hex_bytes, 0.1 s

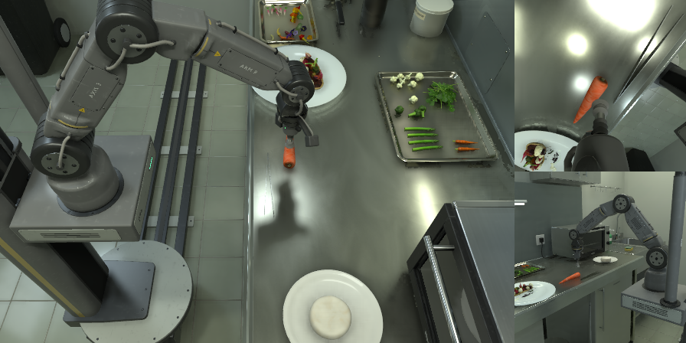R 73 764 670, 0 100 0, -77 0 -63, 40. Base. Camera 1745, -1 79 61, 100 1 0

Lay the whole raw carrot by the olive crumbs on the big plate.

7FA7F587C800800800FFF800800800
